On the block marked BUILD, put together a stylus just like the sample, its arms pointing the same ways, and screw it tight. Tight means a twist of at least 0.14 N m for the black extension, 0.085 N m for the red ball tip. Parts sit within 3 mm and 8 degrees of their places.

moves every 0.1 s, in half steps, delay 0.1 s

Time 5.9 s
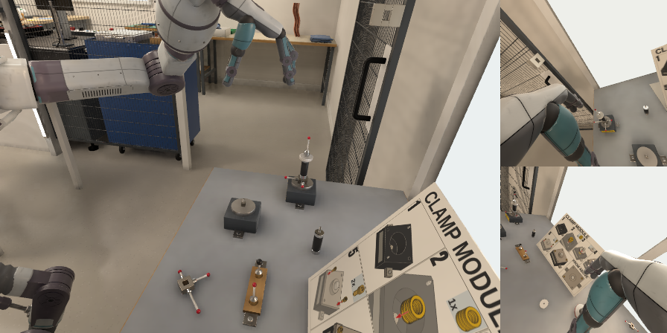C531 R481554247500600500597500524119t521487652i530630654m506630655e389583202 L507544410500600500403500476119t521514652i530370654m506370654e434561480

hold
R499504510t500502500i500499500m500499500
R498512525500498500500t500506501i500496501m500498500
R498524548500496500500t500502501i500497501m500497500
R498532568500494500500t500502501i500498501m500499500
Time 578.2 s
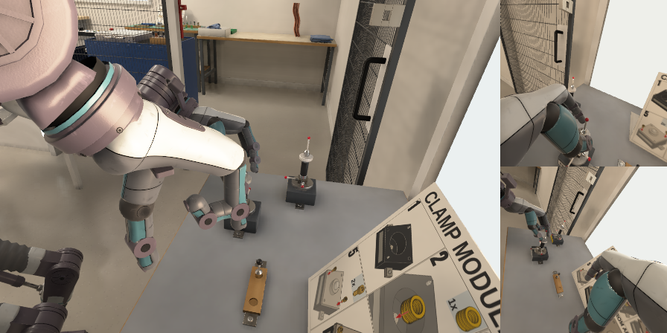C531 R488562306500600500583500555060t521503653i521613655m509554593e390553221 L500589386539576447419501442016t521468653i523417655m509446593e421619481

L504494496527506518500e546406516
L503496497527504518500e544402515
L503496497526504517500e540402511
L504496496527504515500e535402507
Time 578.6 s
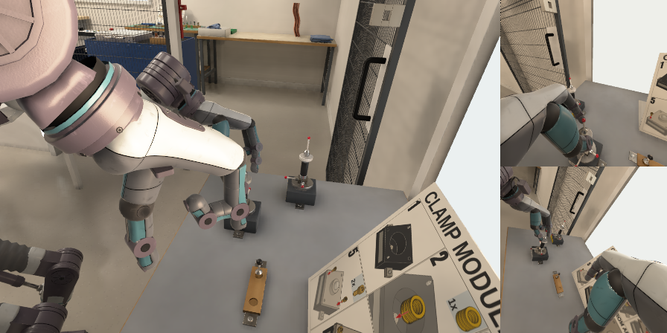C531 R488562306500600500583500555060t521503653i521613655m509554593e390553221 L500589386526589464417502445016t521468653i523417655m509446593e430602483

L503496494527506515500e534404499
L501496496529506517500e531404494
L501498496526504517500t500498500i501504500e525406491
L503498494524502515500t500496500e522408488
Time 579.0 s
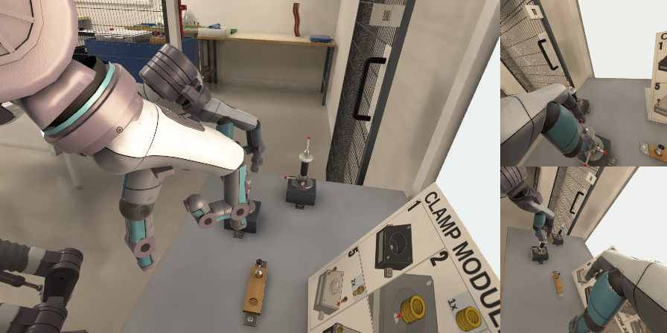C531 R488562306500600500583500555060t521503653i521613655m509554593e391553221 L500589386516597481414504448016t521468653i523417655m509446593e437583483

L503500494521504512500t500499500i500502499e518420487
L503500497520504511500t500495499i500506498m500499499e515436484
L504498499516502507500t499500500i500501500m500499500e511448486
L503498497511502505500t500499500e508458489
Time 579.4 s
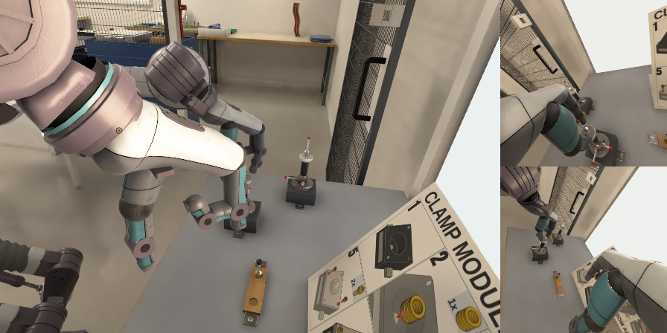C531 R488562306500600500583500555060t521503653i521613655m509554593e390553221 L500589386508600495413504450012t522465653i523420655m509446593e441567480

L501500499507502504500t501493499i501506499m500500498
Lt501486497i502514496m500501496
Lt500501500i500499500m500500501
Lt500505501i499492502
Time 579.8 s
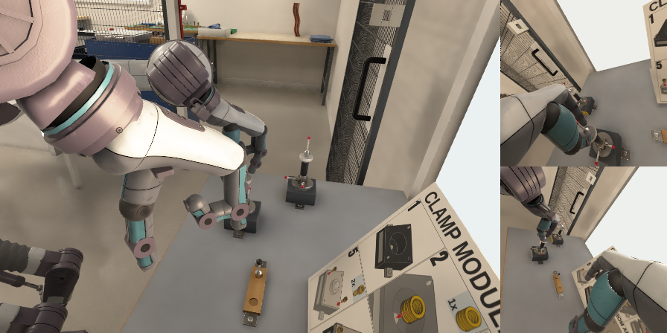C531 R488562306500600500583500555060t521503653i521613655m509554593e391553221 L501589386504600503412505452002t522459652i524429653m509446590e442561479

Lt499506502i498489503
Lt500503501i499496501
Lt500500501
Lt500497500i500502500e499488501
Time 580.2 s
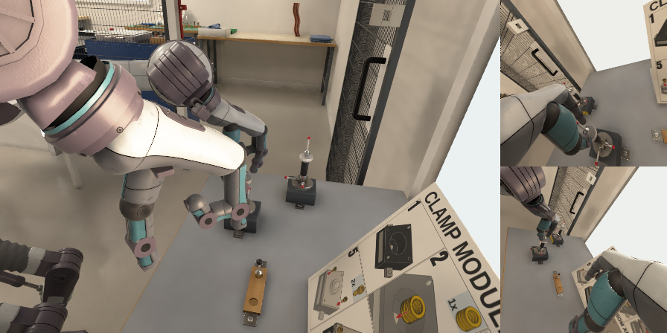C531 R488562306500600500583500555060t521503653i521613655m509554593e391553221 L501589386504600503412505452012t521464654i523420655m509445593e442561479

L500502500i500502500e499480504
Li500503500e497474506
L500504500e499476504
hold
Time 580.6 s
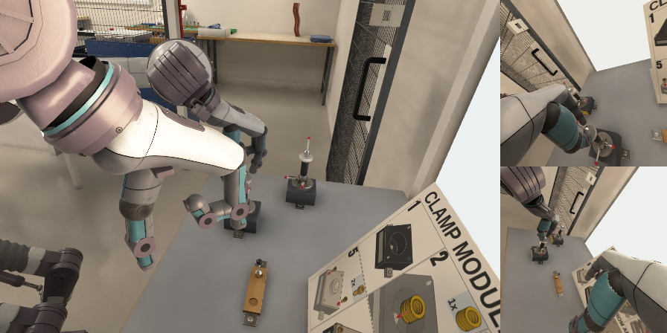C531 R488562306500600500583500555060t521503653i521613655m509554593e390553220 L501589386504600503412505452008t521462654i523422655m509445593e442559480

L500502500t500499500
hold
Lt500495500i501505500
Lt500498500i501506500
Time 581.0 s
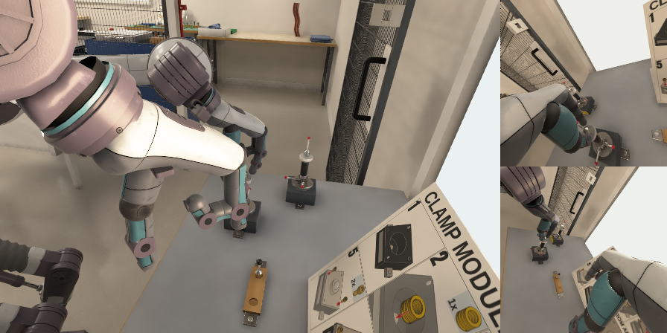C531 R488562306500600500583500555060t521503653i521613655m509554593e390553220 L501589386504600503412505452007t521462654i523423655m509445593e441556480

Li501507500
Lt500499499i501507500
Lt500497499i500504500
Lt501492498i501505498m500500499
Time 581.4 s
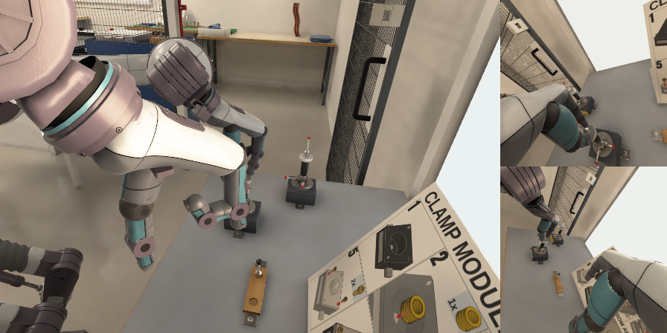C531 R488562306500600500583500555060t521503653i521613655m509554593e390553220 L501589386504600503412505452003t521461654i524430656m509445593e441556480

Lt501489498i501507497m500500496
Lt501487497i501509496
Lm500500496
Li502510497m500500496
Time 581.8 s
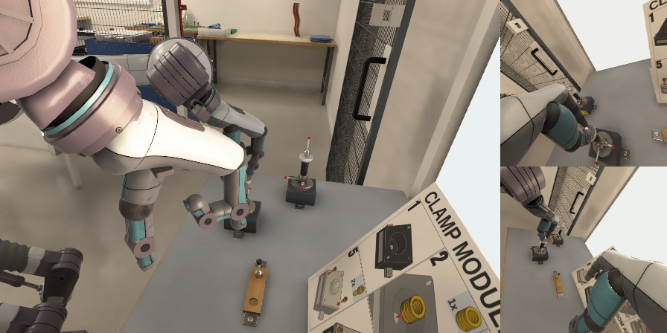C531 R488562306500600500583500555060t521503653i521613655m509554593e390553220 L501589386504600503412505452001t521459654i524430655m509445589e441556480

Lm500500496
Lm500500496
hold
Lm500500496
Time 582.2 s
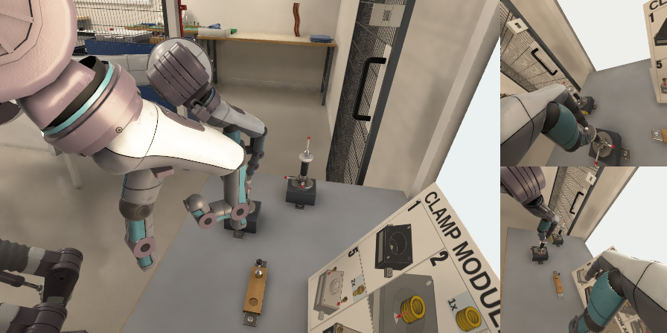C531 R488562306500600500583500555060t521503653i521613655m509554593e390553220 L501589386504600503412505452001t521459654i525430655m509445584e441556480

hold
Lm500500496
hold
hold
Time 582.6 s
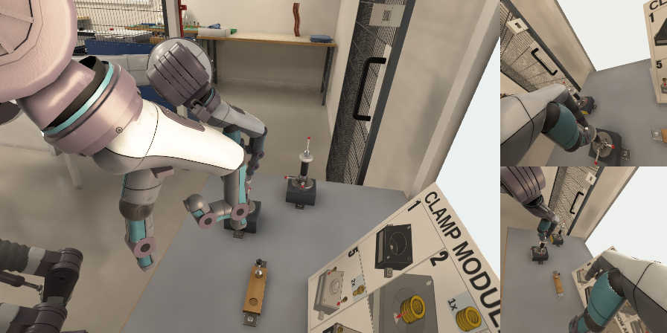C531 R488562306500600500583500555060t521503653i521613655m509554593e390553220 L501589386504600503412505452001t521459654i525430655m509445580e441556480

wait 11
Lt502488497m500499499
Li501510496
Lt503481494i502517493m500500501e499488501
Lt504474491i504524490e500478503
L500500500t504473490m500500501e499472504
Lm500499499e499474501
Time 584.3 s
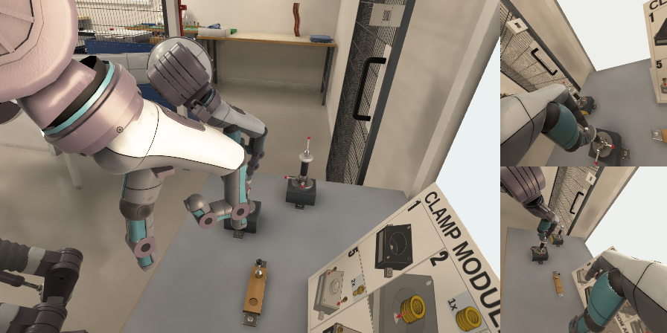C531 R488562306500600500583500555060t521503653i521613655m509554593e390552220 L501589386504600502412505452000t521459654i524431655m509445579e441554480

Li504524490e497470503
Lt504475491e497472503
L503500500500504500500e496472507
L503500500500506500500e494472509
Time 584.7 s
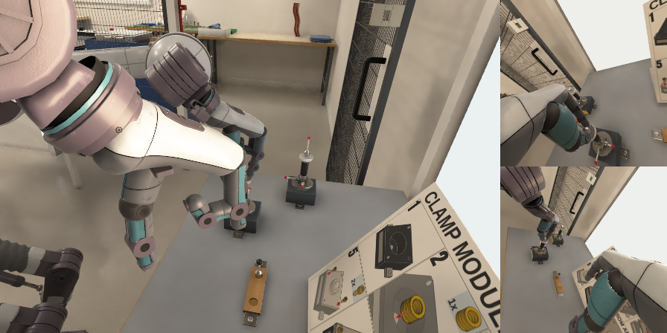C531 R488562306500600500583500555060t521503653i521613655m509554593e390553221 L500590386504600503413505452000t521457653i529431655m509444579e441549481

L503500503500508500500
L501498504500508500500t507475491
L501500504500510500500
L501500504500510500500
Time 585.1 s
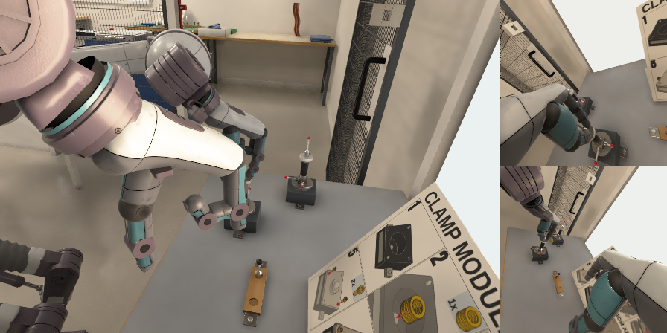C531 R488562306500600500583500555060t521503653i521613655m509554593e390553220 L501590385504600503410505456000t520457653i531434655m509444579e440546482

L501500504500512500500
L501500504500512500500t508474491
L501500504500510500500
L501500504500510500500e493494513
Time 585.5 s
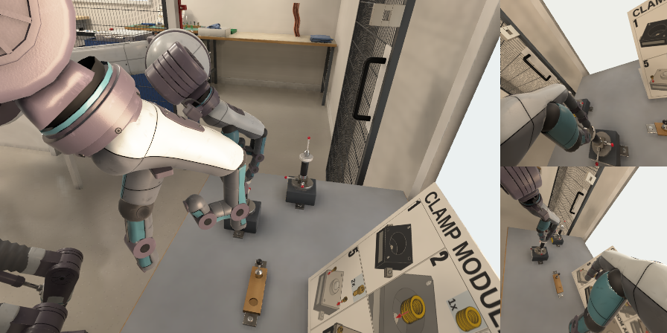C531 R488562306500600500583500555060t521503653i521613655m509554593e390553221 L501590385505600502407505463000t521457653i531434655m509444579e439546484

L501500504500508500500
L502500507500506500500
L502500507t508475491i498521490
hold
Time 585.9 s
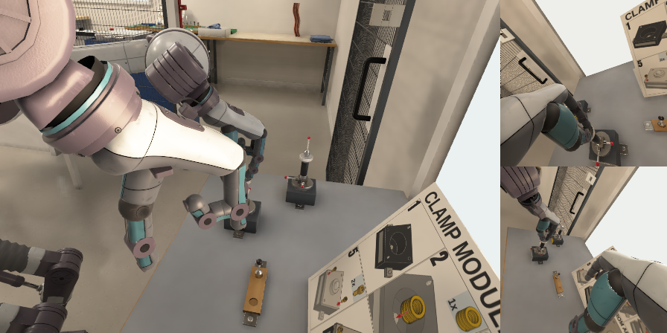C531 R488562306500600500583500555060t521503653i521613655m509554593e390553220 L501590385505600502405505469000t522457653i531434655m509444579e438545486

hold
hold
L501500504500500500500t508475490i498522489
hold
Li499521490
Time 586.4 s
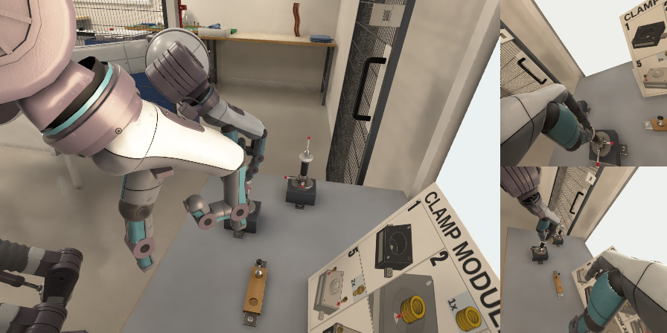C531 R488562306500600500583500555060t521503653i521613655m509554593e390553220 L501590385505600502405505469000t524457653i530434655m509444579e438546486

Lt493485494i503519491
hold
hold
Lt484509504i489495501m499502514
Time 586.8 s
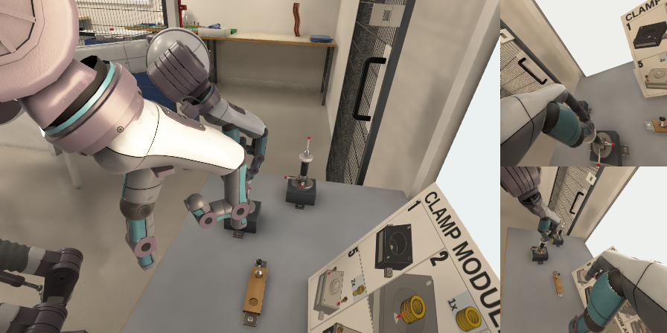C531 R488562306500600500583500555060t521503653i521613655m509554593e390553221 L501589386505600502405505469000t538445649i536436654m509444578e438545487

Lt483507504
hold
Lt487505503
Lt488504503
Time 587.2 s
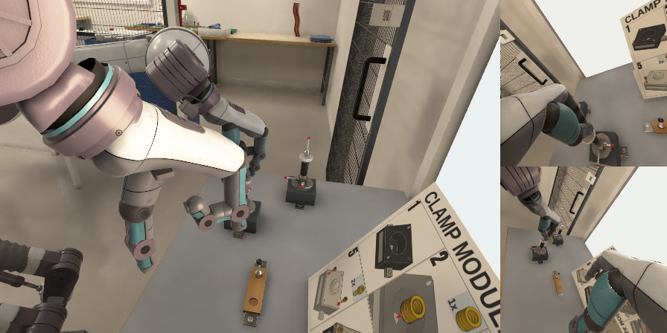C531 R488562306500600500583500555060t521503653i521613655m509554593e390553220 L501589385505600501405506469000t533445651i525431655m508447590e438545486

hold
Lt489502500i501507498
Lt490494496i503516494m501500497
Lt491485492i504523490m501500496
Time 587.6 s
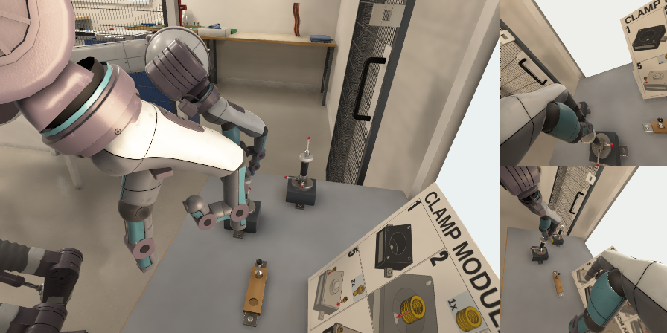C531 R488562306500600500583500555060t521503653i521613655m509554593e390553220 L501588385506600501405506469000t533444652i525431655m508446592e438545486

Li504523490
Lt491489495i503519492m500500496
L496508507t491494498i503514495m500500496
Lt490499500i502509497m500500496
